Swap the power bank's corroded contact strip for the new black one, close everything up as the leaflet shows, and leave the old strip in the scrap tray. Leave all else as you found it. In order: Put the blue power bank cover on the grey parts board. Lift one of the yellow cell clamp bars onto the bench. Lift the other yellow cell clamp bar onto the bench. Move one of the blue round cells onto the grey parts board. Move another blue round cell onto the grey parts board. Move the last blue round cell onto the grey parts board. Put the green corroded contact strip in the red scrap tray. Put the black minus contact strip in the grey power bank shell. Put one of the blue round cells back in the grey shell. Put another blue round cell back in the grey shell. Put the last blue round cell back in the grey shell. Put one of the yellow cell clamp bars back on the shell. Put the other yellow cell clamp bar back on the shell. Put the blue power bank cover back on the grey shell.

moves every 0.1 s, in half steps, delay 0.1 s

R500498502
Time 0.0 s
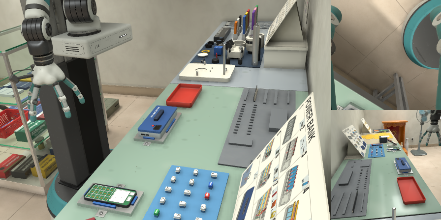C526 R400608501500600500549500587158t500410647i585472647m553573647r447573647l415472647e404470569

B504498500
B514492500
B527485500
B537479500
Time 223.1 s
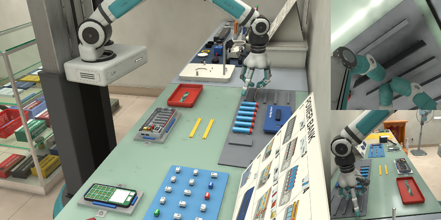C526 R584633571500600500594500467011t500486633i613464629m508511632r492511632l388464630e496518579

R496522502
R496516498
R496510498
R498506498
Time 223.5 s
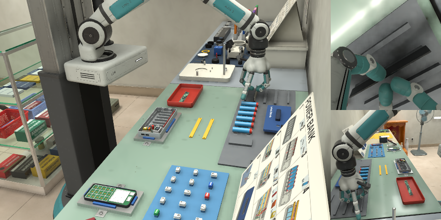C526 R584637571500600500594500467011t500486633i613464629m508511632r492511632l388464630e498520579

R498502500
hold
Rt500502500m499499500r501499500
Rt500505500m497496500r503496500
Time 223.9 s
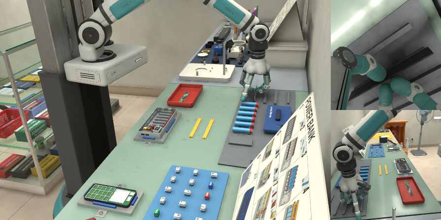C526 R584638571500600500594500467011t500487633i613464629m508511632r492511632l388464630e498520579

Rt500505500
Rt500505500m497496500r503496500
Rt500505500m496496500r504496501
Rt500505500m496495501r504495502
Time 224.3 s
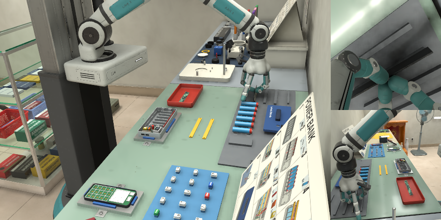C526 R584637571500600500594500467002t500493633i613464629m507508635r494507635l388464630e498520579

Rt500501499m498499498r502499498
R496498498t500502497i497501503m497498496r503498495l501500501
R496494498i495501504l503501502
R498484498i494502505l504501503
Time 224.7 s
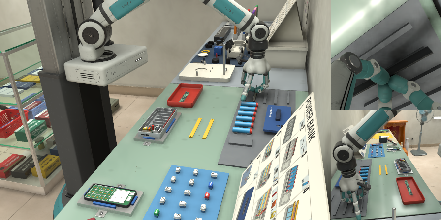C526 R584637571500600500594500467002t500493632i610464632m507508634r494507634l391464632e498520579

R498480500t500501499i494502505r503498497l503501503
R498486500i495501504l506502505
Ri496501504
Ri496501503l503501502
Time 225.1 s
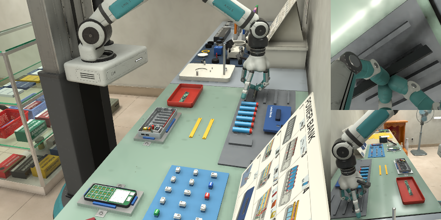C526 R584635571500600500594500467002t500493632i605466636m507507634r494507634l396466637e497518579

Rl501501501
R496492498i501500499l501500500
R490472495i499500500l502501501
R477454490
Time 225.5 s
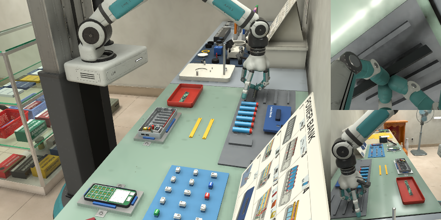C526 R583632570500600500594500467002t500493632i603466637m507507634r494507634l398467637e496517579

R448460480500500504500
R421476471502500506500
R408488462502500506500
R404492456502500506500
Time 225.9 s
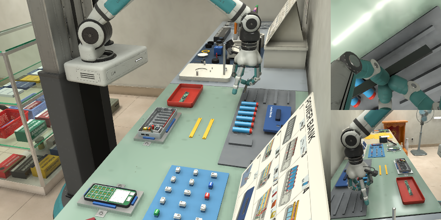C526 R565626563496600502594504467002t500493632i601467638m507507634r494507634l398467638e486506576

R402494456502500506500
R402496456501500506500
R400498458501500508500
R400500462
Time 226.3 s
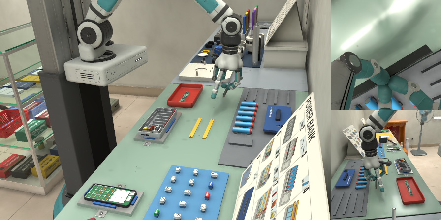C526 R546626554493600503594508467002t500493632i601467638m507507634r494507634l398467638e475497572

R403500464502500506500
R403500464503500508500
R404502462501500508500
R404502460501500506500
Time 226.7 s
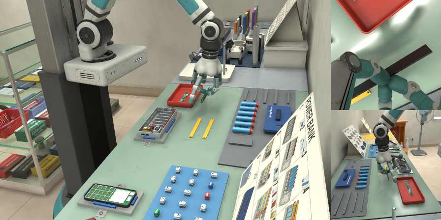C526 R525627546489599504594512467002t500493632i601467638m507507634r494507634l398467638e465491569

R406502460502500506500
R408502462502500506500
R406502462501500508500
R404500460501500508500
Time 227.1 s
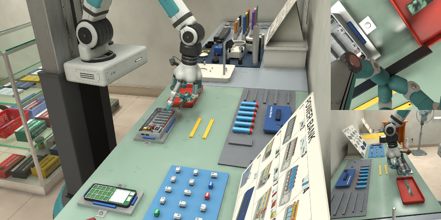C526 R504627537484599506593517468002t500493632i601467638m507507634r494507634l398467638e457488566

R408496460501500506500
R414496459501500506500
R425500464501500506500
R439508471
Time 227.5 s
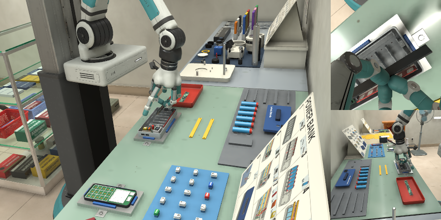C526 R483627528481598507592521468002t500493632i601467638m507507634r494507634l398467638e449486564

R462518481500500504500
R479524490
R492518495
hold
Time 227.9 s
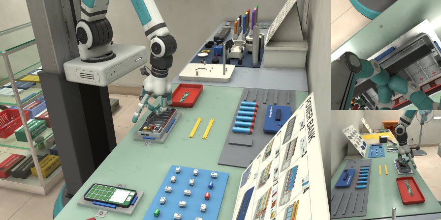C526 R479632526479597508592522468002t500493632i601467638m507507634r494507634l398467638e450487561

hold
hold
R498504502506500498500
R498510504512500495500
R498512504510500497500
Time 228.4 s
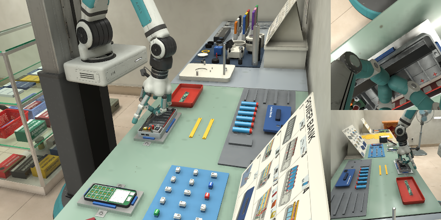C526 R480633526481597512592522469002t500493632i601467638m507507634r494507634l398467638e451488559

R498510502
R498508500
R496508500
hold
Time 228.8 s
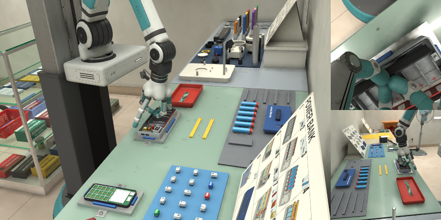C526 R479635527481597513592523469002t500493632i601467638m507507634r494507634l398467638e452489557

R496500498
R496500496
R496502496
R498502498496500500500
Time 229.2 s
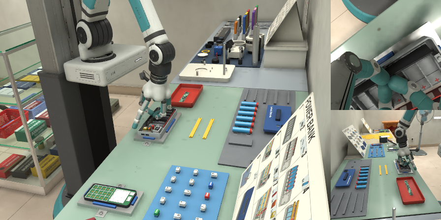C526 R479636526481597513592523469002t500493632i601467638m507507634r494507634l398467638e452489556

R500502500492500501500
R500504504494500502500
R498504504496500502500
hold
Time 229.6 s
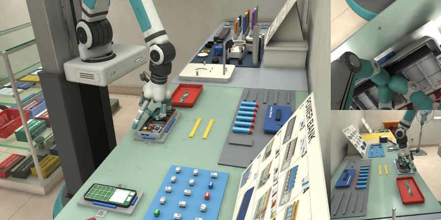C526 R479637526479597510592523468002t500493632i601467638m507507634r494507634l398467638e453489557

hold
R500496502
R500494500
hold
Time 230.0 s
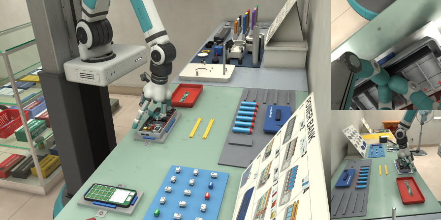C526 R479636526479597509592523468002t500493632i601467638m507507634r494507634l398467638e453489558

R498498498
R496498496
hold
R498500498
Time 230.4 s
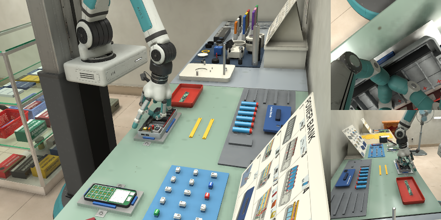C526 R479636526479597509592523468002t500493632i601467638m507507634r494507633l398467638e453489558

R498502500
hold
R498500502
hold
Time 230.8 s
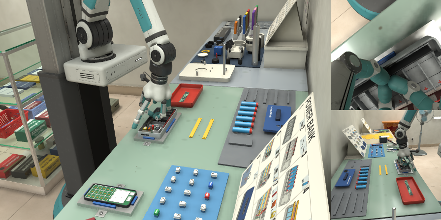C526 R479637526479597509592523468002t500493632i601467638m507507634r494507633l398467638e453489557

hold
hold
R498496500
R498494500
hold
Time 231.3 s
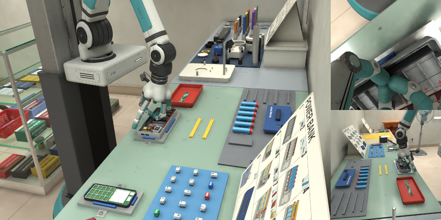C526 R479636526479597509592522468002t500493632i601467638m507507634r494507633l398467638e453489558

R498498498
R496498496
R496498496
R498500496
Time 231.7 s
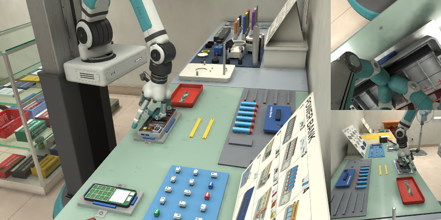C526 R479636525479597509592523468002t500493632i601467638m507507634r494507633l398467638e452489557

R498502498
R498502500
hold
hold
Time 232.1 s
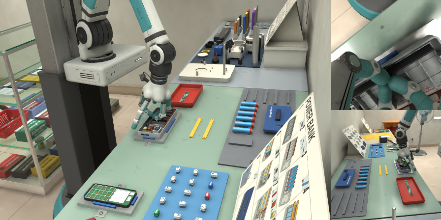C526 R479637525479597509592523468002t500493632i601467638m507507634r494507633l398467638e453489557

R498496502
R496494502
hold
R496500500
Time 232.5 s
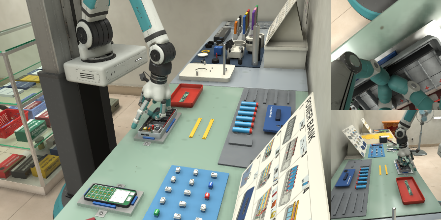C526 R478636526479597509592522468002t500493632i601467638m507507634r494507633l398467638e452489558

hold
hold
hold
R500500502
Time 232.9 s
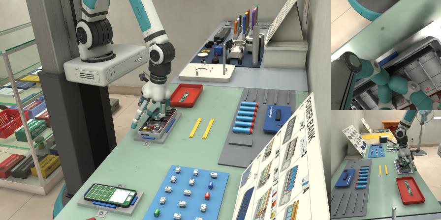C526 R478636526479597509592523468002t500493632i601467638m507507634r494507633l398467638e452489557

hold
R502500500
hold
hold
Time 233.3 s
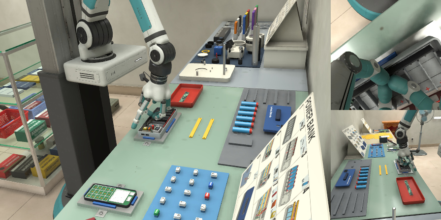C526 R479636526479597509592523468002t500493632i601467638m507507634r494507633l398467638e453489557

R498500500
hold
hold
hold
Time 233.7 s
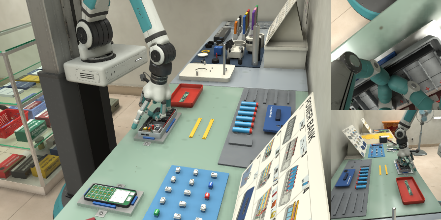C526 R479637526479597509592523468002t500493632i601467638m507507634r494507633l398467638e453489557

R498496500
R500494500
R500496498
R498498496
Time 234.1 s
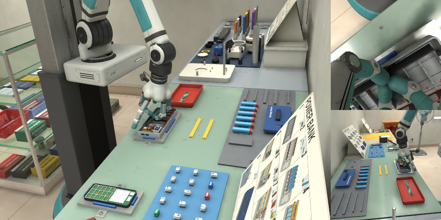C526 R479636525479597509592522468002t500493632i601467638m507507634r494507633l398467638e453489557

R496500496
hold
R498500498
R498500500
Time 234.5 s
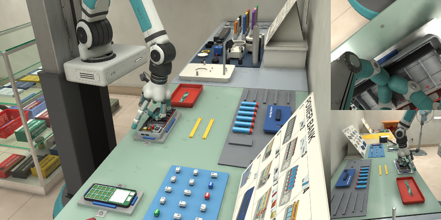C526 R479636525479597509592523468002t500493632i601467638m507507634r494507633l398467638e453489557

hold
R498500502
hold
Rt500501500
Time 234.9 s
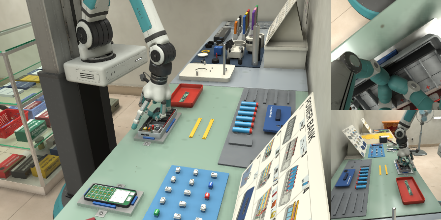C526 R479637525479597509592523468002t500493632i601467638m507507634r494507633l398467638e453489557

hold
hold
Rm499499499r501499499
Rt500500499m499500500r501500500
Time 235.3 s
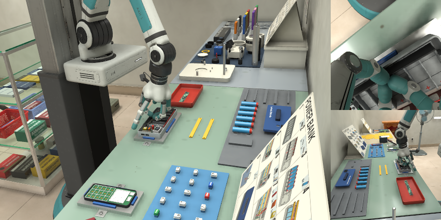C526 R479637525479597509592523468002t500493633i601467638m507507634r494507633l398467638e453489557

Rt500499500m500501500r500501500
Rm501501500r499501500
Rt500497500i501500500m501502500r499502500
Rt500495500i506498496m501503499r498503499l494498496
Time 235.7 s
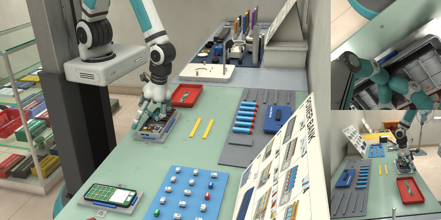C526 R479637525479597509592523468004t500492633i602467638m508508634r493508634l398467638e453489557

Ri508498494r499503499l492497494
Ri508498493r500502499l491497493
Rm500501500
hold
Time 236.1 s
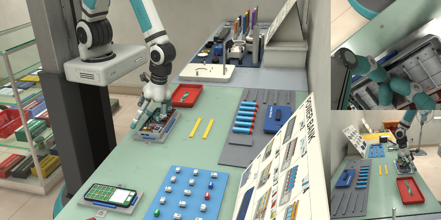C526 R479637525479597509592523468010t500488632i610464632m508511633r492511633l390464631e453489557

R500496500
R500492500
R500482500i501499500l499500499
R500472500
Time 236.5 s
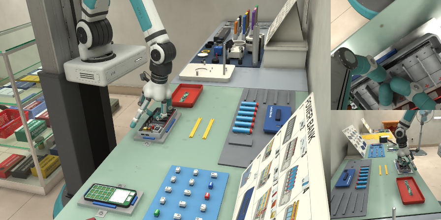C526 R479634525479597509592523468010t500487633i612464630m508511633r492511632l389464630e452488558

R500474500i501499499
R500486500
R498496500
Rl499500499
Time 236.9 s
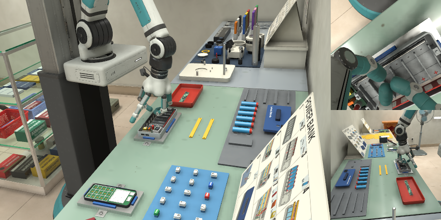C526 R479631525479597509592523468010t500487633i612463629m508511633r492511632l388464630e450487560

hold
R500494500
R500486500
R512480495500496498500
R531480485500488498500
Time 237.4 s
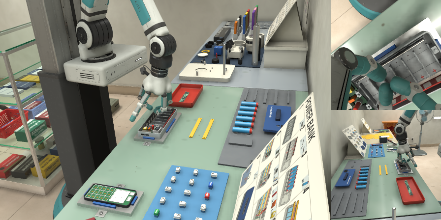C526 R482628524480598508593522471010t500487633i612463629m508511633r492511632l387464629e449486561

R544480480500480496500
R548478480499474494500
R546474480499472494500
R544474478499472494500
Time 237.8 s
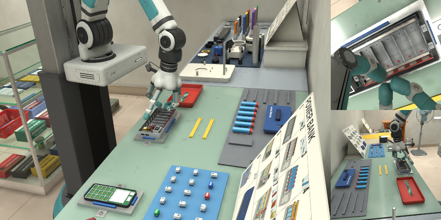C526 R493623519482598504598518490010t500487633i612463629m508511633r492511632l387464629e451487562

R533482483499478494500
R515492493
hold
hold
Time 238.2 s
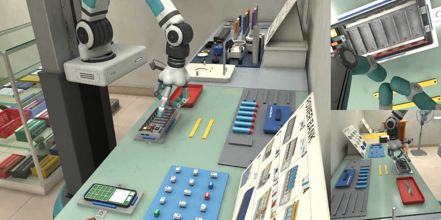C526 R496622518484599503599516497010t500487633i612463629m508511633r492511632l387464629e452487562

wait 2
Rt500499500
Rt500490507i497502503m505507506r495507507l504501503
Rt500470516i488504510m519526517r481527517l512504510
Rt500446517i479507515m534548517r465548517l521506515
Rt500437507i477508514m536550508r464550508l523507514
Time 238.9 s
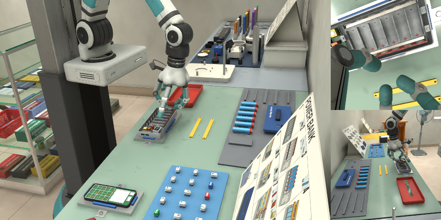C526 R496622518484599503599516497088t500448651i599468640m531542651r469542651l401468640e452487562

Rt500452499i482506510m529540498r471540498l518505510
Rt500473496
Ri496501502
hold
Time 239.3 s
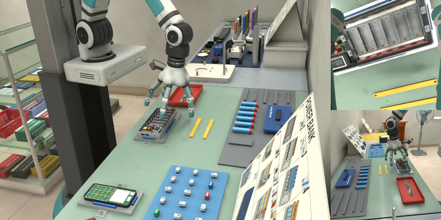C526 R496622518484599503599516497158t500411647i586472647m552571647r448571647l414472647e452487562

Rt500498499
R502498498500498500500t500505500i498501500m500499500r501499500l502501500
R525500488500492498500t500510500i495502500m497496500r503496500l505502500
R552500478500486498500t500512500i492503500m495494500r505493500l508503500
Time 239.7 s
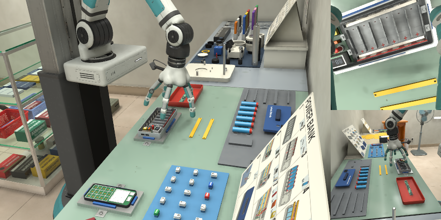C526 R499622517484599502599516499157t500415647i583473647m552571647r449571647l417473647e453488561

R576500470500480496500t500510500i491503500m494492500r506492500l509503500
R587502465499474494500t500507499i490503499m494492499r506492499l510503499
R593502462497470492500t500505499i490503499m494492499r506491499l510503499
R593502460497470492500t500504500i490503500m494492500r506491500l510503500
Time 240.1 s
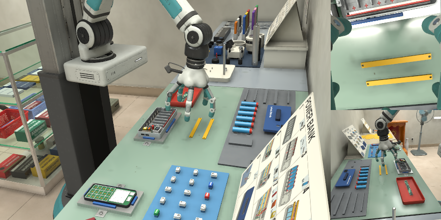C526 R518623509487599499598513518132t500426647i571477647m544560647r456560647l429477647e463494556

R593504458499470492500t500505500i490503500m494492500r506491500l510503500
R591508458499470492500t500506500i489503500m494491500r507491500l511504500
R589510458499470492500t500507500i489504500m493491500r507491500l511504500
R585510459499472492500t500508500i489504500m493491500r507490500l511504500
